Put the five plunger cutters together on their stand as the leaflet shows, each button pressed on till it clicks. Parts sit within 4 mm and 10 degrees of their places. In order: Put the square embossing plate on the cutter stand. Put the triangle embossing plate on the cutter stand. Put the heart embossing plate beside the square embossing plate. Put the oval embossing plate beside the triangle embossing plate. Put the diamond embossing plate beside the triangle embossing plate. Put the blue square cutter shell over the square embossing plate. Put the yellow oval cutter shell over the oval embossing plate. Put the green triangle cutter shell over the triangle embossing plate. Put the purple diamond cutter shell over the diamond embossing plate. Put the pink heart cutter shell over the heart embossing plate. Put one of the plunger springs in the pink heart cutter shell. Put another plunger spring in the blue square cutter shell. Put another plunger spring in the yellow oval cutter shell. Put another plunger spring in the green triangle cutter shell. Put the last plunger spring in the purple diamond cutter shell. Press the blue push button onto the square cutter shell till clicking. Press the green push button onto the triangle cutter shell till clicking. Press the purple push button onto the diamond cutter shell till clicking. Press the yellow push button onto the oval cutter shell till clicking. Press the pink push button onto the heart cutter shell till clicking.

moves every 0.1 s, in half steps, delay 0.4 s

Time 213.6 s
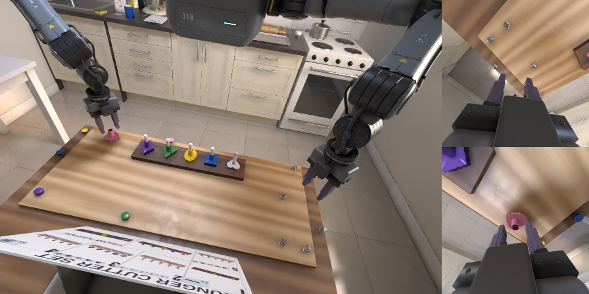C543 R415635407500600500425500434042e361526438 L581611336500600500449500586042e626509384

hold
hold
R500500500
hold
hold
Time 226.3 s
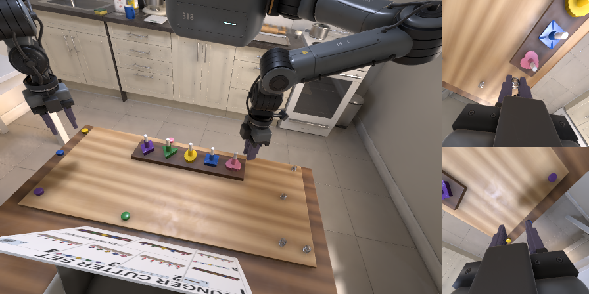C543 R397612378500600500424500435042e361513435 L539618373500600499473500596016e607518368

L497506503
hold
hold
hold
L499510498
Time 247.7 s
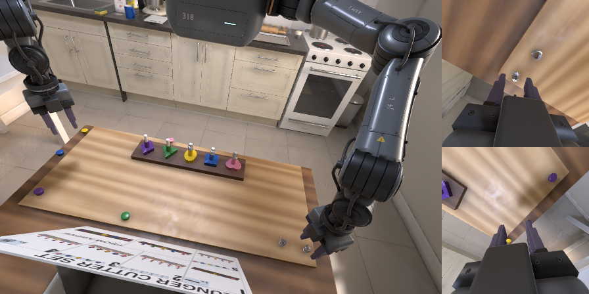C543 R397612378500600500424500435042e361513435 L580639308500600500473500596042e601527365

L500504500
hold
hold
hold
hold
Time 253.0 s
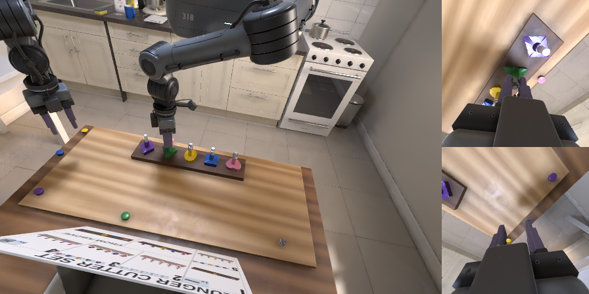C543 R397612378500600500424500435042e361513435 L472629388500600500473500596017e531525363

hold
hold
hold
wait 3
L500482500
L501464498
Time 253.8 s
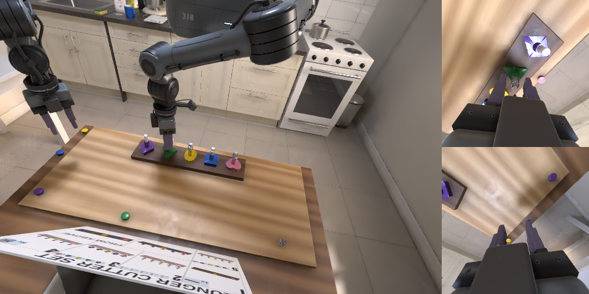C543 R397612378500600500424500435042e361513435 L472629388500600499473501596042e531525363

L508460491
L517464487e518470490
L540474467e545470482
L563484447e571476479
L577492437
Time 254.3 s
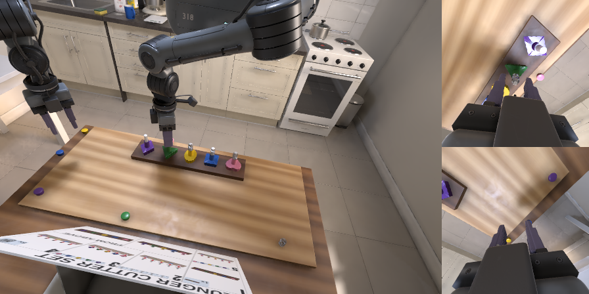C543 R397612378500600500424500435042e361513435 L472623388500600499473501596042e532523362

L578498434
L580504434
L580508434
L578508434e579490499
L580510432e572484503
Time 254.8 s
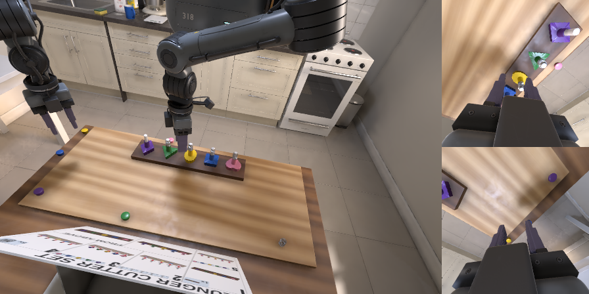C543 R397612378500600500424500435042e361513435 L487618375500600499473500596042e547516358

L580512432e569490506
L580512434
L578514434
L578514434
L578516433
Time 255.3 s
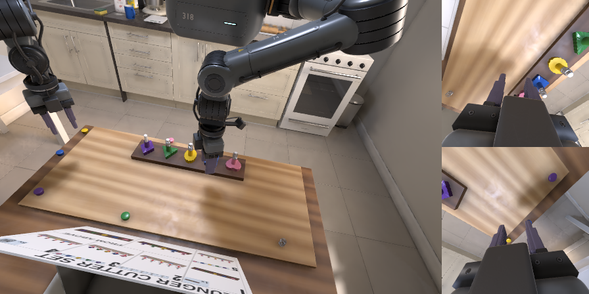C543 R397611378500600500424500435042e361513435 L510620357500600500473500596042e571513356

L578518434
L578518434e533498511
L578518434e528502510
L578520433500500500500e533526511
L577524437
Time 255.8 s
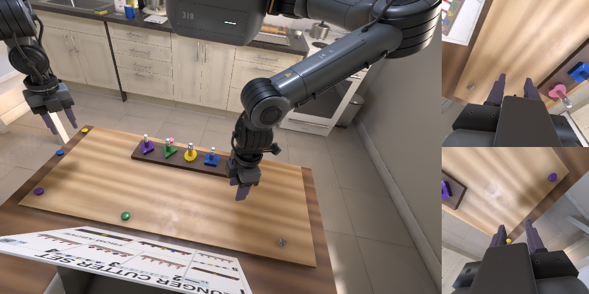C543 R397612378500600500424500435042e362513435 L532625338500600500473500596042e588514360

L574526440
L563526445
L547522461
L527516477e502524499
L511512488e503520503
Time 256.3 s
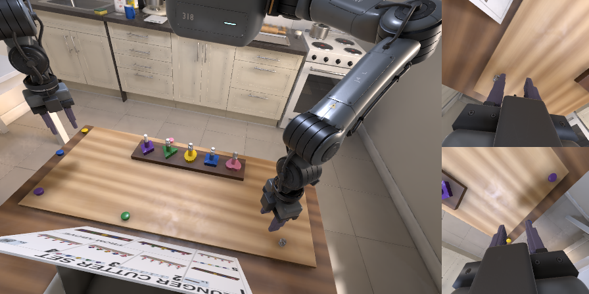C543 R397612378500600500424500435042e361513435 L556631318500600500474500596042e597519363

L505508496
L501504498
hold
hold
hold
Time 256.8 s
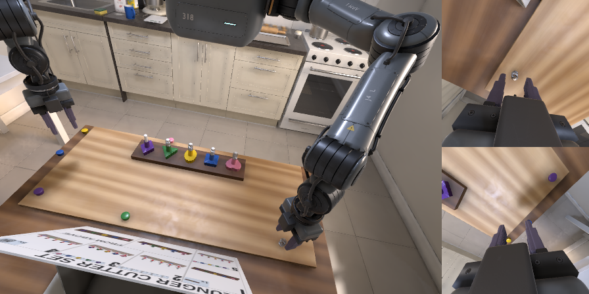C543 R397611378500600500424500435042e361513435 L563636312500600500474500596042e597523363

L502514501
L502530501
L501534502
L500526500500500500467
L499518498
L499510498
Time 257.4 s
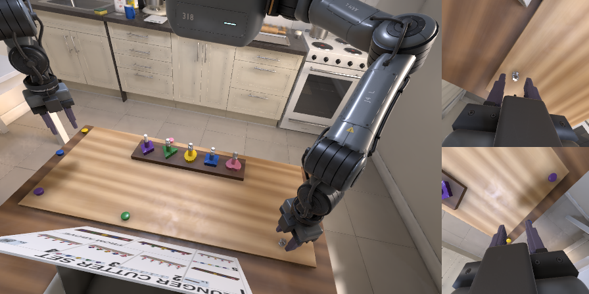C543 R397612378500600500424500435042e361513435 L564638312500600500473500596042e596526363

L500504500
hold
hold
hold
hold
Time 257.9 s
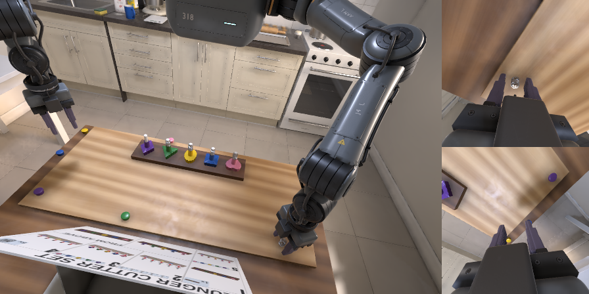C543 R397612378500600500424500435042e361513435 L564644312500600500473500596041e594529362

hold
L499488502
L492476507
L469470522
L445470538
L428472551
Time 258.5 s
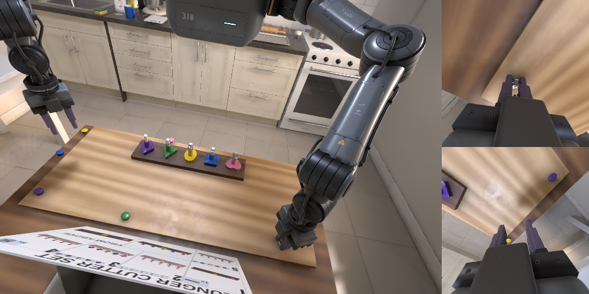C543 R397612378500600500424500435042e361513435 L564643312500600500473500596016e595528363

L421472557e485482492
L417474558
L416478561
L417478563
L416478561
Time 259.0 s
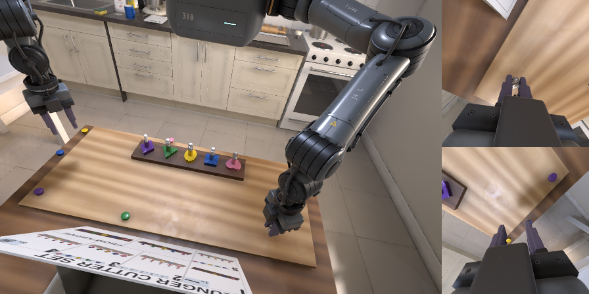C543 R397612378500600500424500435042e361513435 L550635322500600500473500596016e595523362

L415480559e447494485
L416482561
L416482561
L418484560
L416482561e428500490
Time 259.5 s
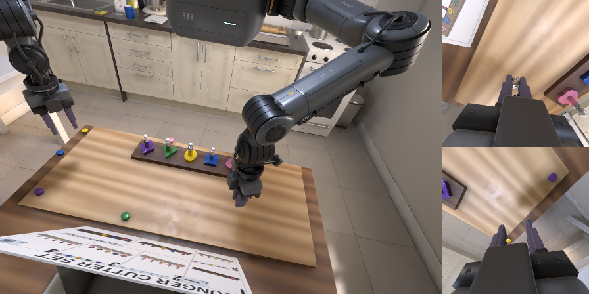C543 R397612378500600500424500435042e362513435 L527629339500600500473500596016e585522359

L416482561e425498493
L416482561e422502498
L415484559e421500503
L416486561
L417486563e410492513
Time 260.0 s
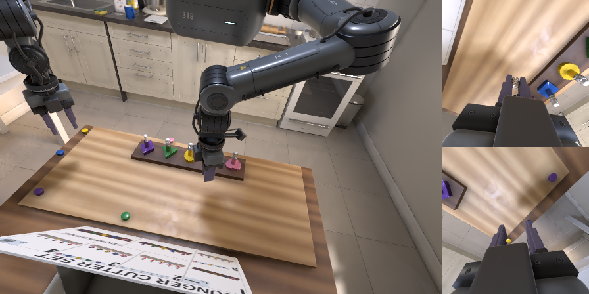C543 R397612378500600500424500435042e361514435 L503624356500600500473500596016e567522356

L416488561e403478519
L415488559e405486525
L416490561
L418492560
L426496554
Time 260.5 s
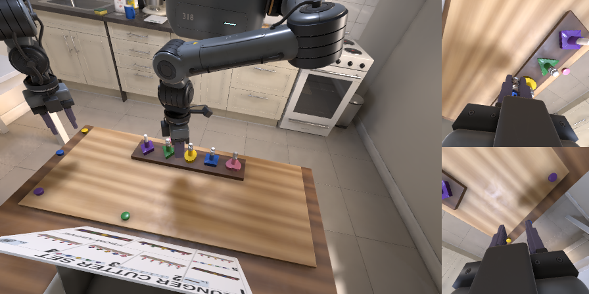C543 R397612378500600500424500435042e362513435 L482620371500600500473500596016e547522358

L440498543
L459502529
L476504518
L488506508
L495506504
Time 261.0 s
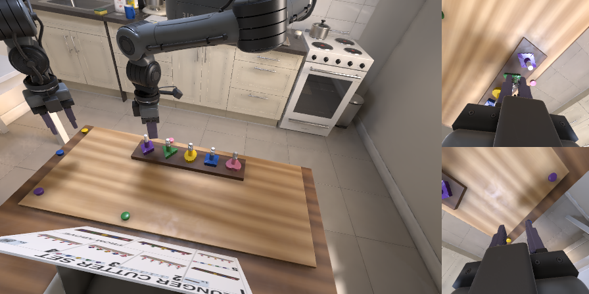C543 R397612378500600500424500435042e362513435 L457617388500600500473500596016e520522368

hold
hold
hold
L499506496
L498510494
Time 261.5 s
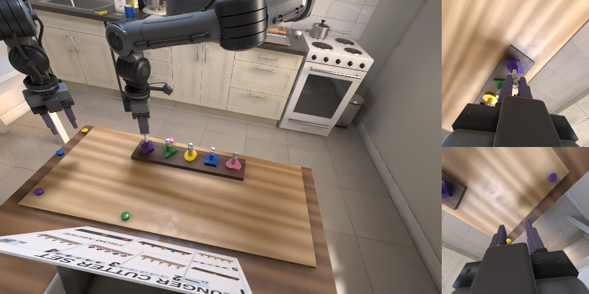C543 R397612378500600500424500435042e362513435 L452619392500600500473500596016e517523370

L499514496
L499518498
L500526500
L498530501
L498526501e494508506
L500520500
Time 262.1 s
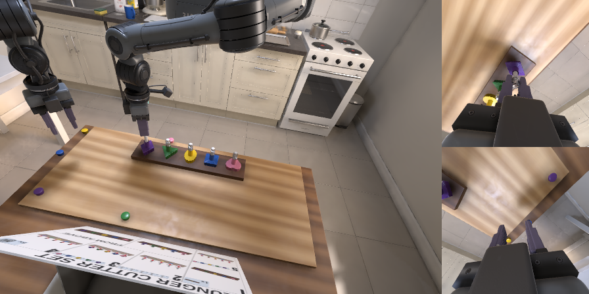C543 R397612378500600500424500435042e361513435 L452621391500600500473500596016e516525371

L500514500
L502510499
hold
hold
L500502500500500500526
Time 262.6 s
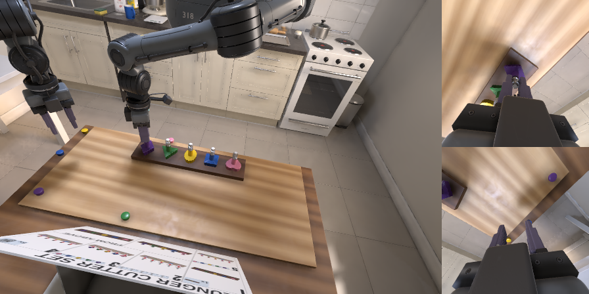C543 R397612378500600500424500435042e362513435 L452628391500600500473500596016e515528372

hold
hold
hold
hold
hold
hold
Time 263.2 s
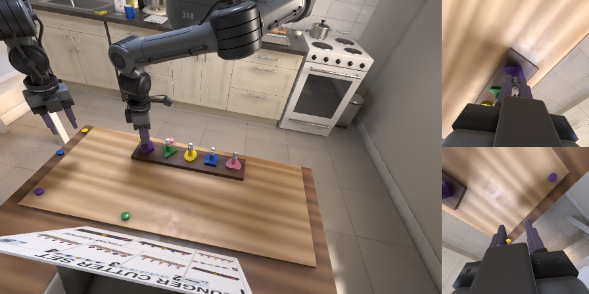C543 R397612378500600500424500435042e362513435 L452629391500600500473500596025e515528372

hold
R490504503500494500500 L500480500
R479514506500488500500 L502462499
R464536511500478500500 L511462495
R452558514500468500500 L525470492500498500500
R449572518500464500500e494536521 L556476483499496498500
R448576516500462500500 L582480475500494500500e571482458
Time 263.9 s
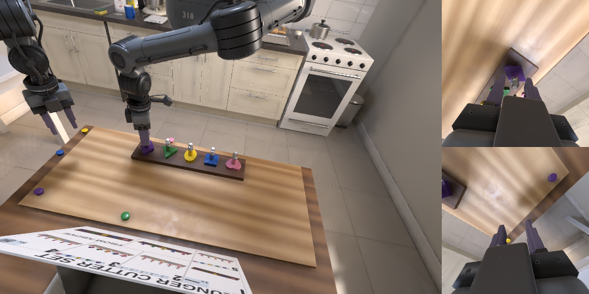C543 R395612379500600500426500433042e361513436 L452626391500600500473500596042e516526371

R454572514500464500500 L598484470500494500500e585472457
R459564510498468501500e499526504 L598488466500494500500e583458464
R472548511498476501500e498530509 L601492467502494499500e587464471
R485530507500486500500e499518504 L604490471502494499500e597474475
R494516500500492500500 L601490467500494500500
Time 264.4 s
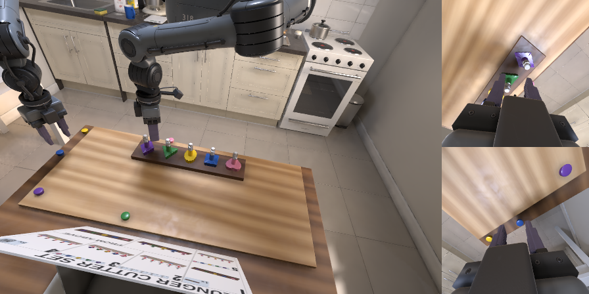C543 R382630383500600501451501413042e360520439 L466618387500600500470500595042e532520362

R499508498 L601494467500494500500
R500504500 L601494469501494498500
L601494469501496498500e606484504
L601494467500496500500e604480512
L601494467500494500500e611496521
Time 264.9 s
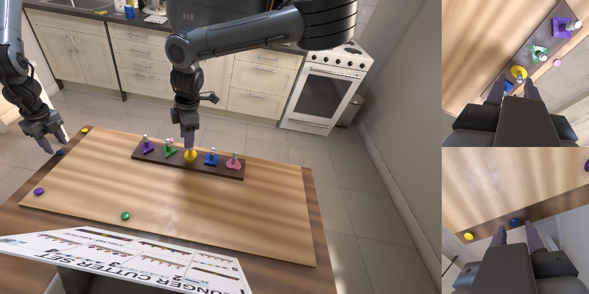C543 R377640384500600500466500406042e360525440 L495615378499600500465500593042e560514356

L601494467500494500500
R499500502500498500500 L602496471500494500500
L601496469499494498500
L601496467499494498500
L601496467500494500500e588492557
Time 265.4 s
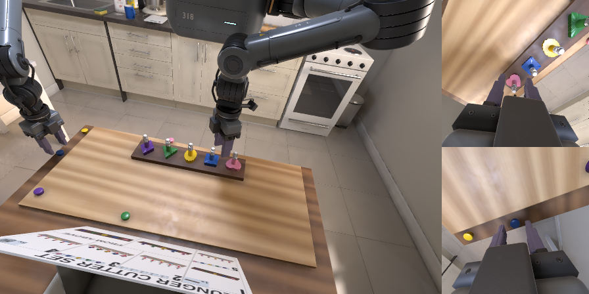C543 R377640384500600500466500406042e360525439 L520614370500600500460500592042e585511359

L601496469500494500500
L601496467499494498500
L601496467499494498500
L596496471500494500500
L584498475500494500500
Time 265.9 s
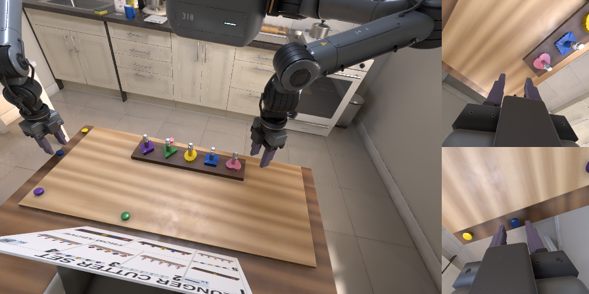C543 R377640384500600500467500406042e360525440 L549613361500600500455500589042e614510373

L557500483
L530500489
L511498495e498494501
hold
L500500500500498500500
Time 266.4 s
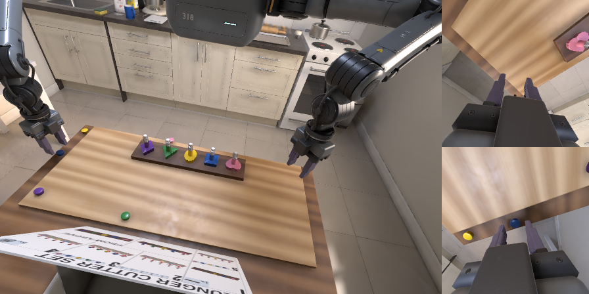C543 R377640384500600500467500406042e360525440 L576612353500600500450500587042e631512390

hold
R500502500
R500514500
R501528502
R501530502
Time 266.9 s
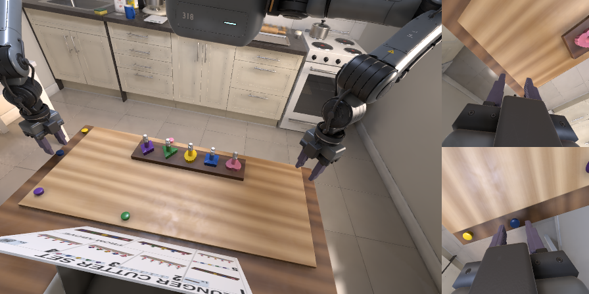C543 R377640384500600500467500406042e360524440 L580611352500600500449500586042e633512392

R500524500500500500471
R500516500
R500508500
hold
hold
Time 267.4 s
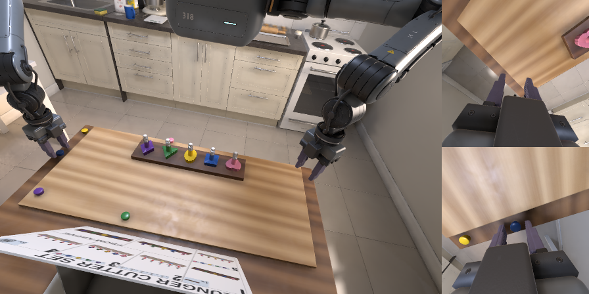C543 R377646384500600500467500406042e361527437 L580611352500600500449500586042e633512392

hold
hold
hold
hold
R504488501
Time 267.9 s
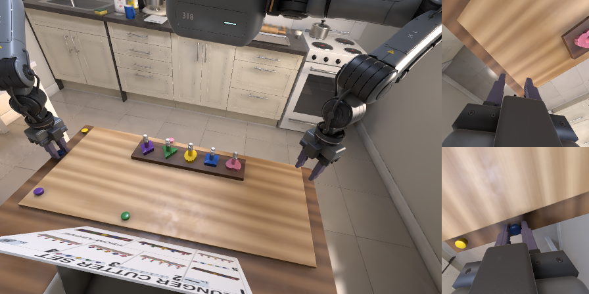C543 R377647384500600500467500406022e361527437 L580611352500600500449500586042e633512392

R513474500
R537466499
R566464497
R587464497500500500500
R596464498
R599466497e513492459
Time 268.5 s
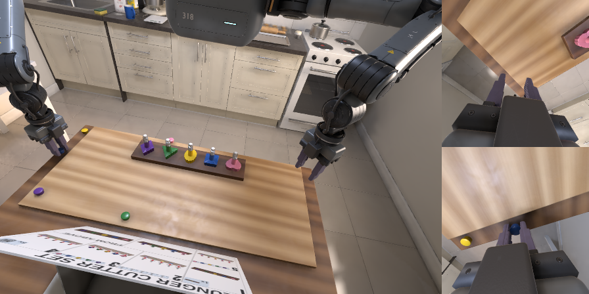C543 R379643384500600500467500406022e361526438 L580611352500600500449500586042e633512392

R601468496e519492446
R601470496e524496441
R602472498e532498434
R602474498
R601474496
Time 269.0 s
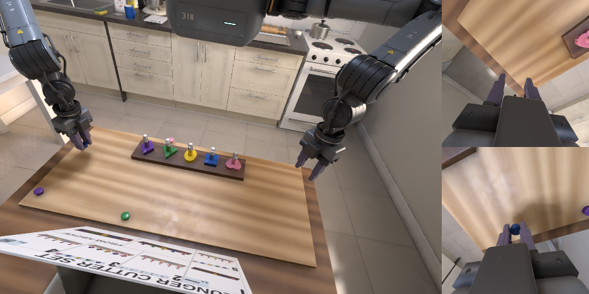C543 R407633384500600500467500406022e364524429 L580611352500600500449500586042e633512392

R602474498
R602474498e562494421
R601478496
R601478496e579488424
R604478498e588478425
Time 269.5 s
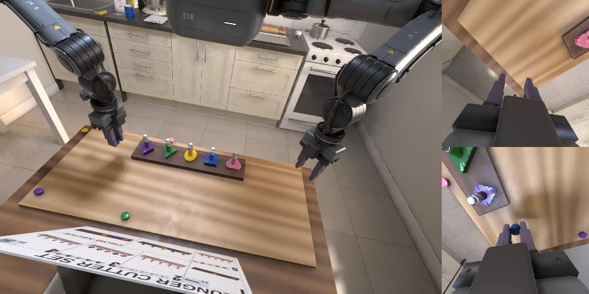C543 R436625383500600500467500406022e375524410 L580611352500600500449500586042e633512392

R603480496e590480433
R602482500e599478439
R604480498e603470448
R603484496e602484459
R606488497e601498467
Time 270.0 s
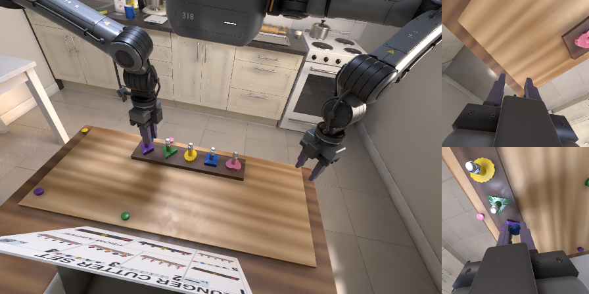C543 R464619383500600500467500406022e398520389 L580612352500600500449500586042e633512392

R606492499e610490475
R603496496e607482482
R589504496e589494490
R572512497e570510496
R546518499e543516497
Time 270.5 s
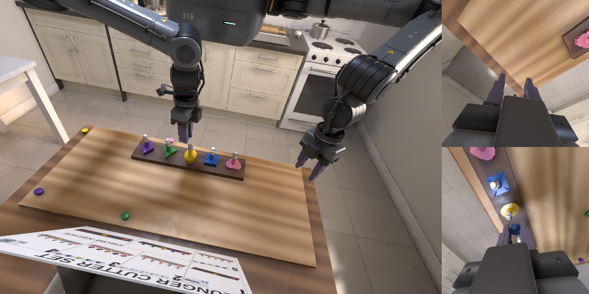C543 R494615382500600500467500406022e428516378 L580612352500600500449500586042e633512392

R523516501
R508512500
R502510499
hold
hold
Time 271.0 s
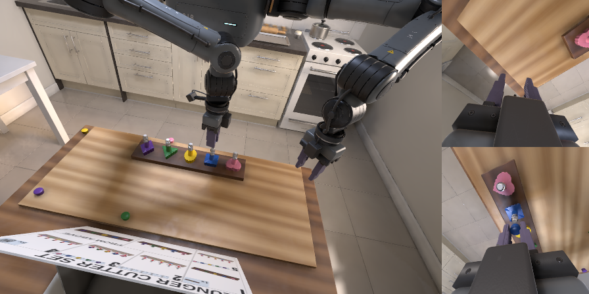C543 R511617382500600500467500406022e444517376 L580611352500600500449500586042e633512392

hold
R500508500
R499518498
R500520500
R500518500
R500516500
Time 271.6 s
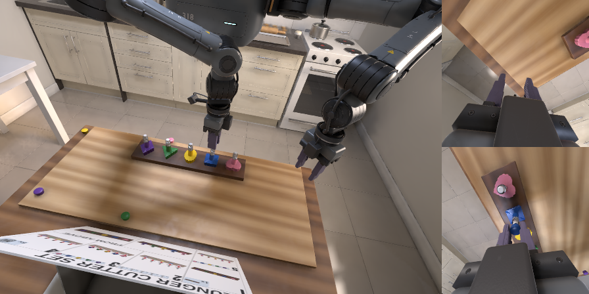C543 R511619382500600500467500406022e445518376 L580611352500600500449500586042e633512392

R500514500
R500510500498500501500
R498508501
R498500501 L500500500
R498490501
